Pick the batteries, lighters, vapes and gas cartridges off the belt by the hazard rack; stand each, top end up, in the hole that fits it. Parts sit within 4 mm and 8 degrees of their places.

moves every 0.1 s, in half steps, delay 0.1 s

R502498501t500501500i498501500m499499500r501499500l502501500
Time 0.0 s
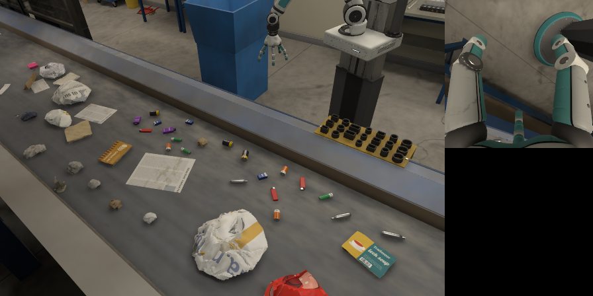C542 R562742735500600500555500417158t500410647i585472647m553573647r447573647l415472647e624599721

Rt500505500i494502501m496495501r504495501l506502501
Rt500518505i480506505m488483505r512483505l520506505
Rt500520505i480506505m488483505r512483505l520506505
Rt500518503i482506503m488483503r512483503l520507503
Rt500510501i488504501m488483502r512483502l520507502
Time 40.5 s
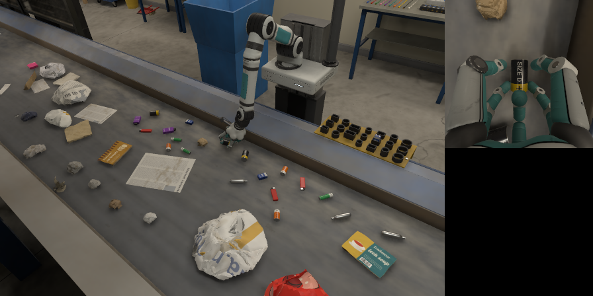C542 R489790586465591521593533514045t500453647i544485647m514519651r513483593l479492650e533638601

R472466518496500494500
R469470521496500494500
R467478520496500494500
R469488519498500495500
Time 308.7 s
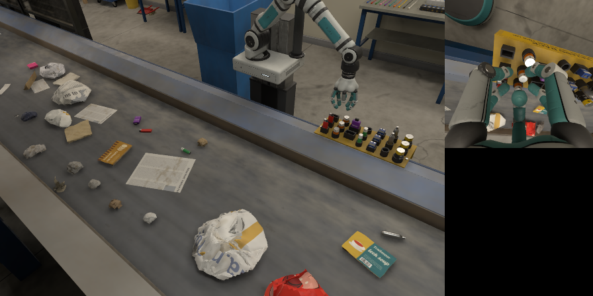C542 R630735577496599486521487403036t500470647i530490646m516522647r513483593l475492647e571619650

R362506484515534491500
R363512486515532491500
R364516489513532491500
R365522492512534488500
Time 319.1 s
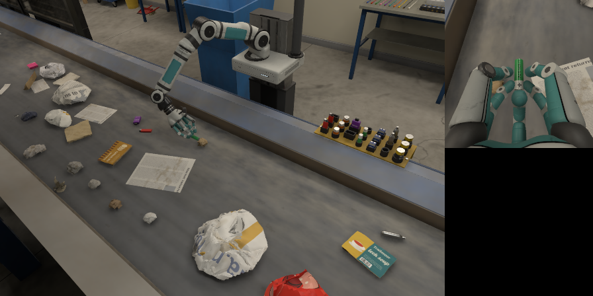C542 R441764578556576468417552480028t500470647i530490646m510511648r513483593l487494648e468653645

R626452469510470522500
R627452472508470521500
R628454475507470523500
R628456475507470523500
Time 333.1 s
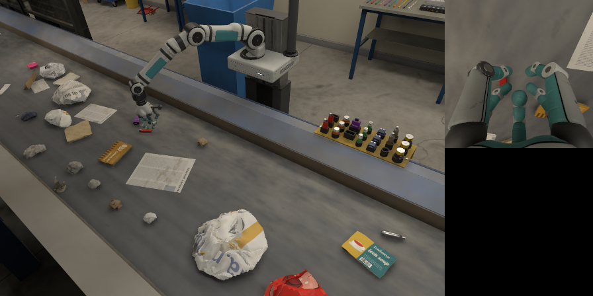C542 R372775619505600500413504451034t500468647i530490646m513518647r513483593l479493646e449664660

B501453503
B500464503
B500479502
hold
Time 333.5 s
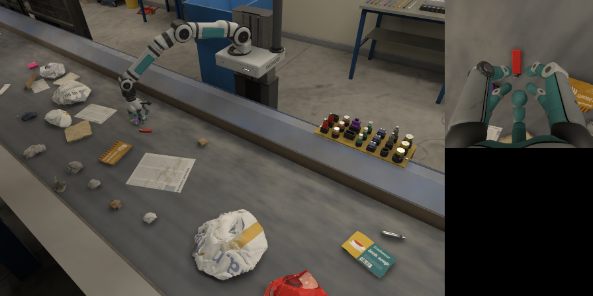C542 R357775630505600499414504450034t500468647i530490646m513518647r513483593l479493646e434664672

hold
hold
hold
hold
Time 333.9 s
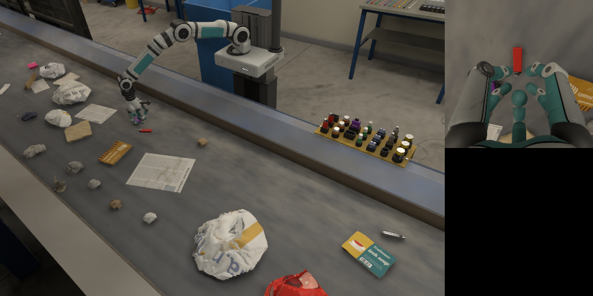C542 R356775631505600500414504450034t500468647i530490646m513518647r513483593l479493646e433664673

hold
hold
hold
Rt500487500i512496500m503503500l496499500
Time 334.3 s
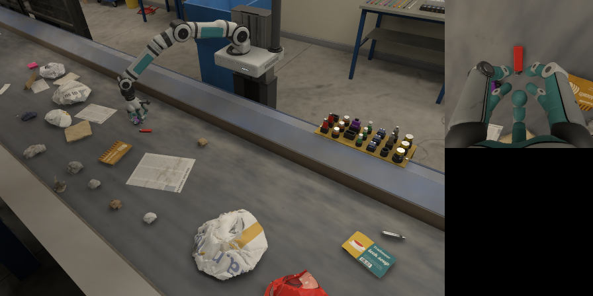C542 R356775631505600499414504450034t500468647i530490646m513518647r513483593l479493646e433664673

hold
hold
hold
hold
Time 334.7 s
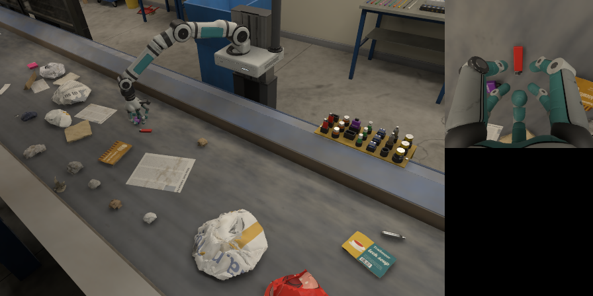C542 R356775631505600499414504450045t500455647i542487646m516521647r513483593l476492646e433664673

hold
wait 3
R504518502
R507540503
R508558501
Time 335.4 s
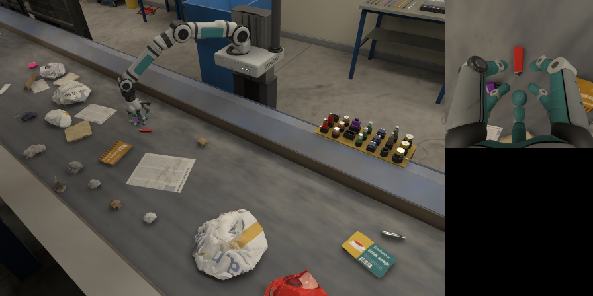C542 R356778631505600499414504450046t500455647i542486646m516521647r513483593l475492646e432665673

R508562501
R505556502
R504540502
R502524501
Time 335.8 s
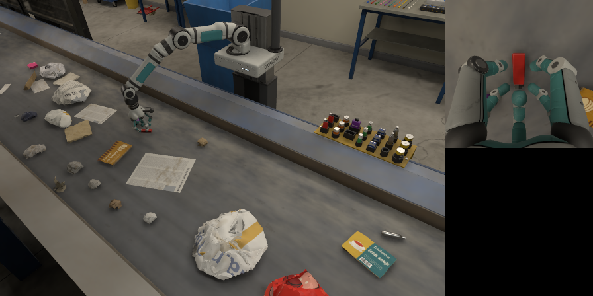C542 R357789632505600500414504450046t500455647i542486646m516521647r513483593l475492646e431673672

R502514501
hold
hold
hold
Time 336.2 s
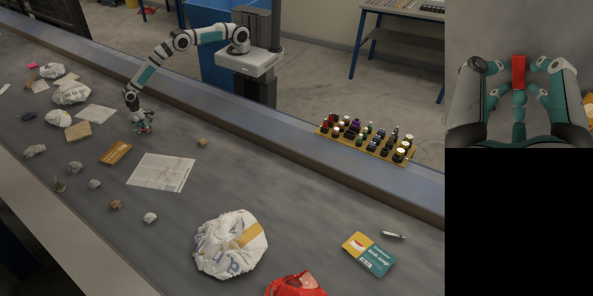C542 R357793631505600499414504450046t500455647i542486646m516521647r513483593l475492646e430676671

Rm496495500l506502500
hold
Rm496495500l506502500
Rm496495500l506502500
Rm496494499l506502500
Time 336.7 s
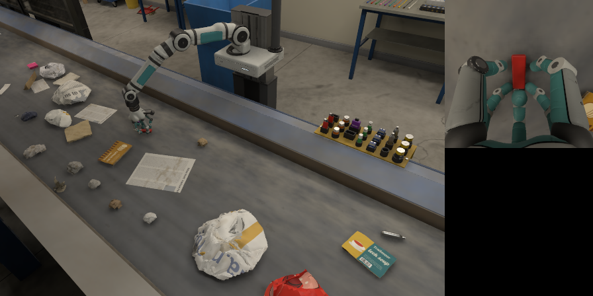C542 R357793631505600499414504450042t500455647i542486646m512516647r513483593l481494647e430676671

Rm496495500l506502500
Rm495495499l506502500
Rm494494498l507503499
Rm493494497l508504498
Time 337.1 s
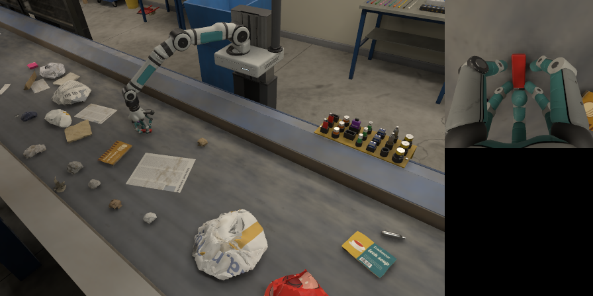C542 R357793631505600499414504450041t500455647i542486646m511515649r513483593l482494650e430675671

Rl508504497
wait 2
R504484502
R507468503500504500500
R514462504500514500500
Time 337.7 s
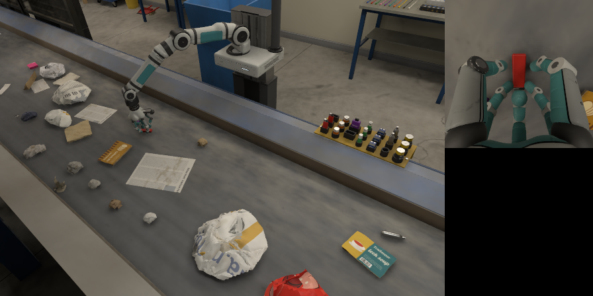C542 R357792632505600500414504450041t500455647i542486646m511515650r513483593l483493650e431674672

R525470507500528500500
R544482509500548500500
R558490513500564500500
R568494515501574498500
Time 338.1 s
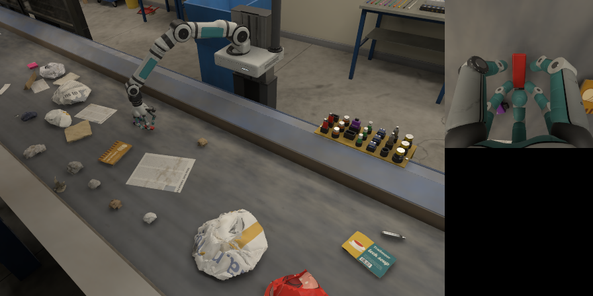C542 R364786633504600498403504476040t500455647i542486646m511515650r513483593l483493650e433664672

R571498519499578497500
R561506517500570500500
R549512513500556500500
R530520507500534500500
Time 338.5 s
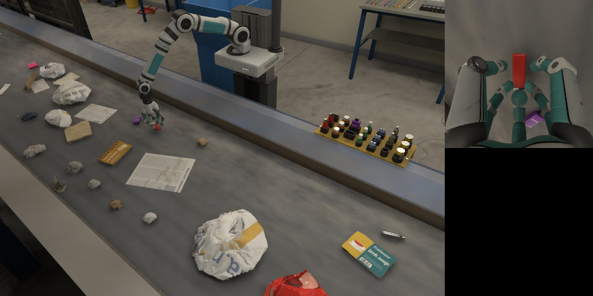C542 R377787636503600496404504529040t500455647i542486646m511515650r513483593l483493650e438652673

R514524504500516500500
R505526502
R503524503497500497500
R500514504486500492500
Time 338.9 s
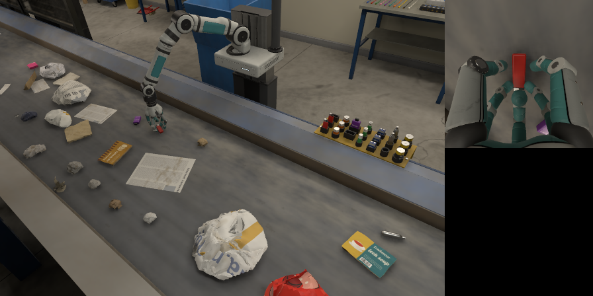C542 R380792637503600495408504540040t500455647i542486646m511515650r513483593l483493650e438652672

R499504506474500484500
R498504510462500476500
R498504510455500473500
R498506510451500473500
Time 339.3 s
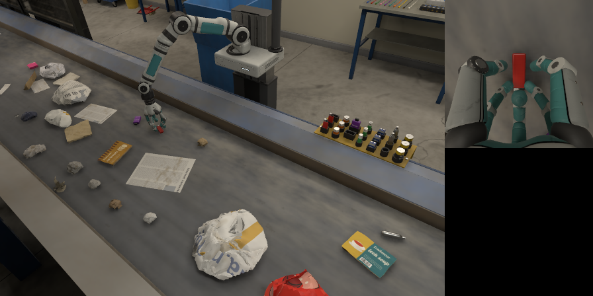C542 R380793637513597479410520538040t500455647i542486646m512514650r513483593l483493650e433656678

R499506508451500473500
R499506508451500471500
R498506505451500471500
R499506506456500476500m493496497
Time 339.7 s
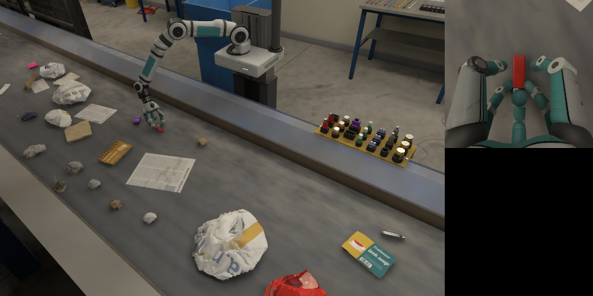C542 R379793638533576445418553524040t500455647i542486646m512514649r513483593l483492650e426667689

R499504506464500482500
R501500503479500488500
R504496502491500496500
R504480500
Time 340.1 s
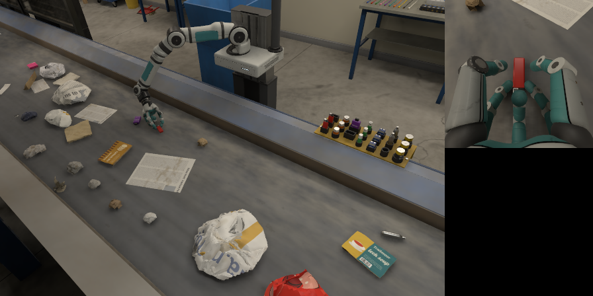C542 R379793639541560431425565512040t500455647i542486646m512513649r513483593l483492650e422681695

R502458501
R502434501
R502420501
R502426501
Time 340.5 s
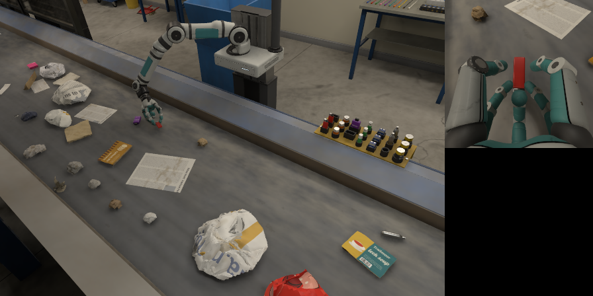C542 R379783639541559430425565511040t500455647i542486646m511515650r513483593l483493650e422674695

R502444501
R503468499
hold
hold
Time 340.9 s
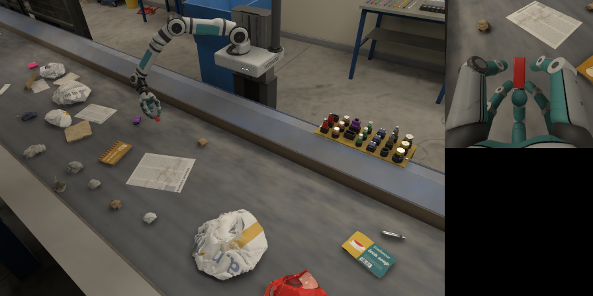C542 R379773639541559430425565511040t500455647i542486646m511515650r513483593l483493650e425664696

hold
R526492492502494501500
R552486482505486502500
R580480468508480506500
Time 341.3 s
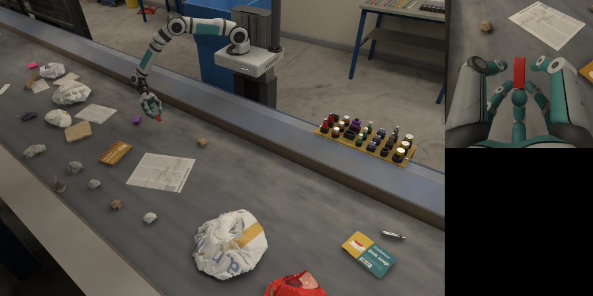C542 R383773637543560432425565510040t500455647i542486646m511515650r513483593l483493650e425663695

R601476462511476509500
R616470458513472510500
R624470455515470511500
R628470455514468513500
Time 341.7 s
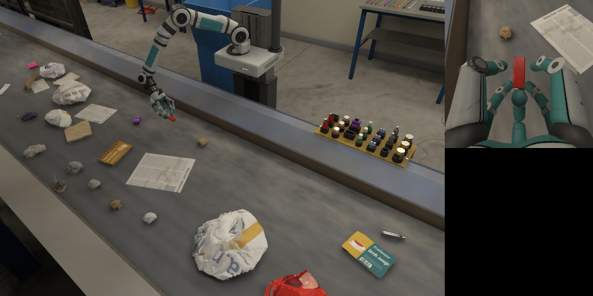C542 R405768629550568446419559501040t500455647i542486646m511515650r513483593l483493650e433649687

R629470458512468512500
R629470462511470514500
R629470462511470514500
R630470465511470514500
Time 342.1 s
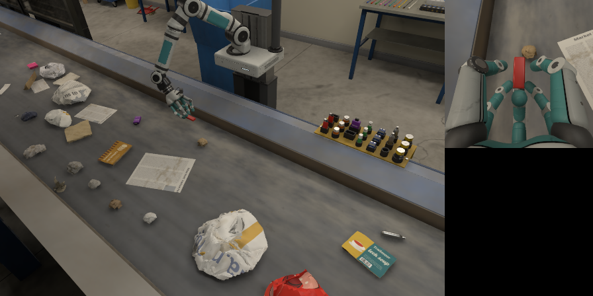C542 R433762620552578465415551487040t500455647i542486646m511515650r513483593l483493650e449633676

R629472467510470516500
R631472467508470517500
R632472470506470516500
R631472472506470516500
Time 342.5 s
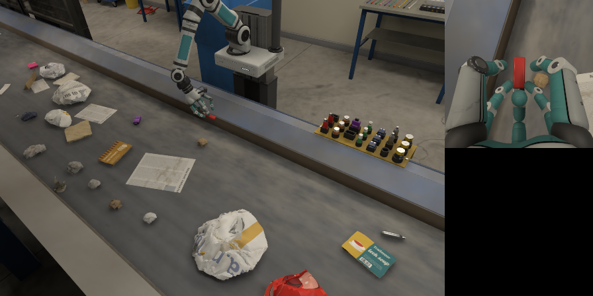C542 R461757613547586482414541471040t500455647i542486646m511515650r513483593l483493650e469622670

R631470474506472516500
R632470476504472515500
R633472479504470515500
R632472481503470517500
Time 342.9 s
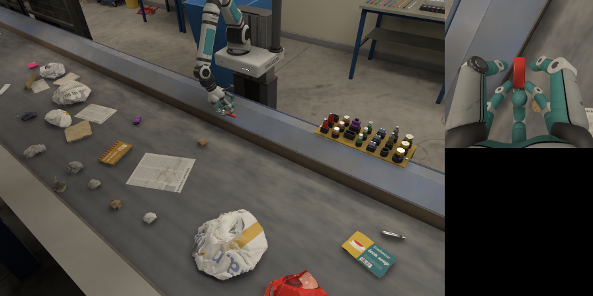C542 R490751607538592496417532454040t500455647i542486646m511515650r513483593l483493650e488614669

R632472481501472518500
R634472486499472517500
R633472488500472515500
R633472488498472514500
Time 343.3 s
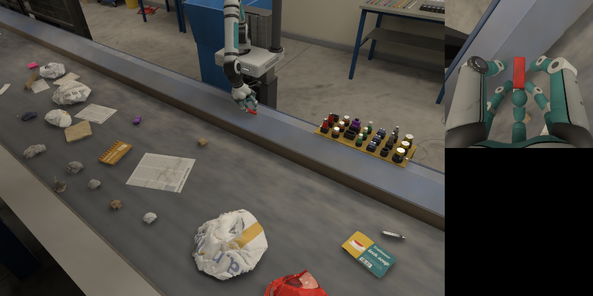C542 R515747604526596503424523439040t500455647i542486646m511515650r513483593l483493650e505611670

R634472491497470516500
R636472491497470516500
R635472493495472515500
R633472497495472515500
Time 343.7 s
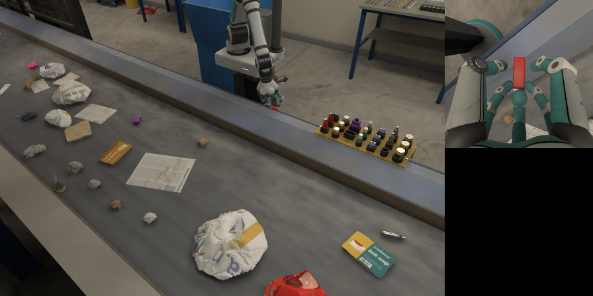C542 R548740600510599506439511421040t500455647i542486646m511515650r513483593l483493650e518611671

R634472499494470517500
R634472499493470516500
R633472501491470516500
R634472504490472513500
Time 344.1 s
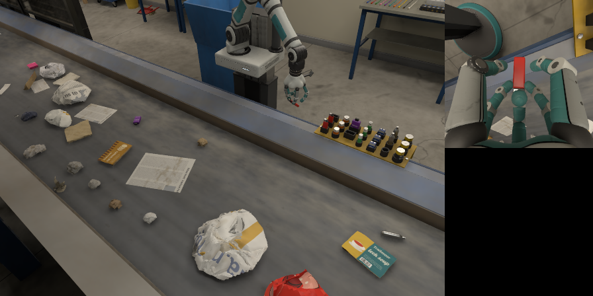C542 R574735599498600503455501411040t500455647i542486646m511515650r513483593l483493650e532614671

R634474506490472513500
R633474508489470515500
R630474509489470515500
R616476511489474510500
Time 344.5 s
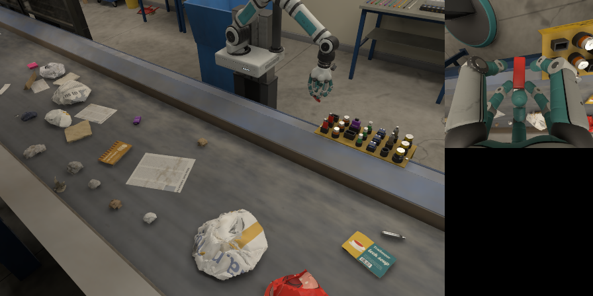C542 R606729600485599492479489403040t500455647i542486646m511515650r513483593l483493650e548622670

R594478510490478507500
R567482506494484504500
R544490505497488503500
R521496503
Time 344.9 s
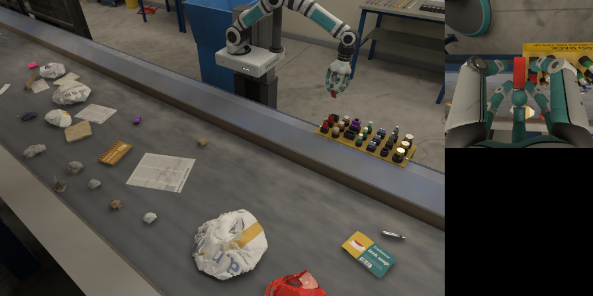C542 R625725601481597484495483402040t500455647i542486646m511515650r513483593l483493650e560630671

hold
hold
hold
hold
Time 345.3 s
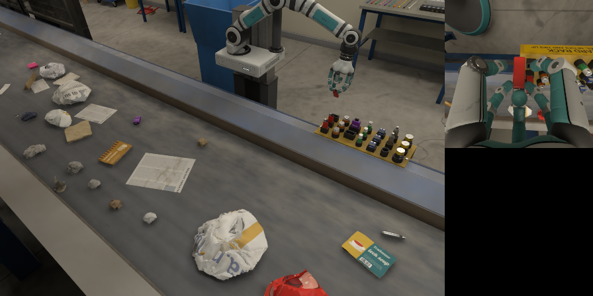C542 R627725602481597483496482402040t500455647i542486646m511515650r513483593l483493650e562631671

hold
R494498499
hold
hold
hold
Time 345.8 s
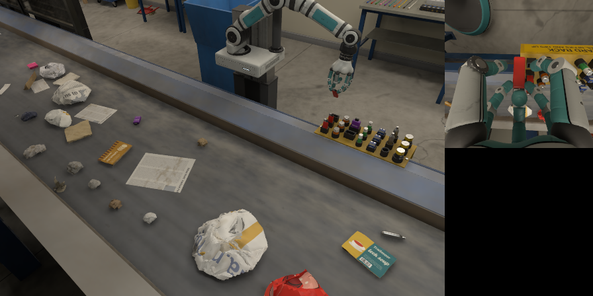C542 R627725601481597483496482402040t500455647i542486646m511515650r513483593l483493650e561631671

R497498501 B500502500
B501510500
B501520500
B502526500
B502523500
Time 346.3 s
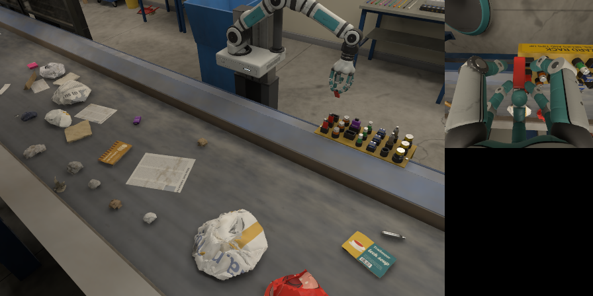C542 R629724599481597483496482402040t500455647i542486646m511515650r513483593l483493650e565631668

B501512500
hold
hold
hold
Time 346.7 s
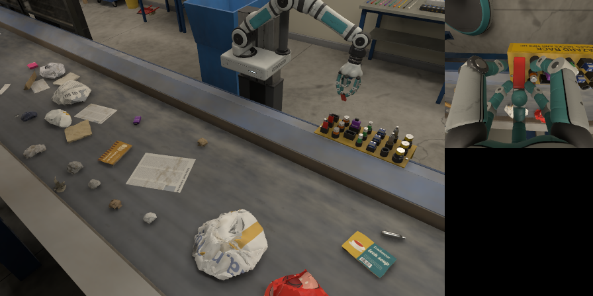C542 R634725594481597483496482402040t500455647i542486646m511515650r513483593l483493650e568630664

hold
hold
hold
hold
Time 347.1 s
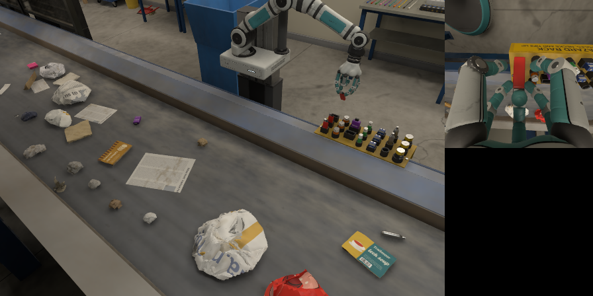C542 R634725594481597483496482402040t500455647i542486646m511515650r513483593l483493650e569631664

R492502499490500508500
R490508493479500517500
R492514490470500524500
R489514486465500528500
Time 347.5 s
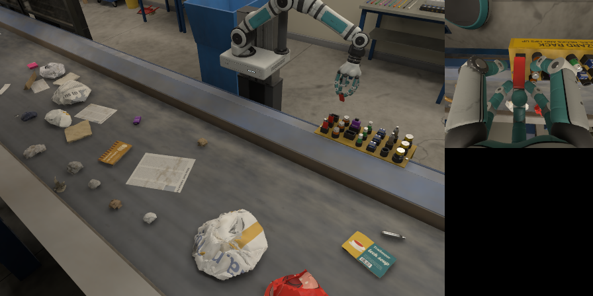C542 R633725594477595479497477403040t500455647i542486646m511515650r513483593l483493650e570632665

R486522487462500531500
R486528487463500529500
R489534491470498524500
R493536492480498515500
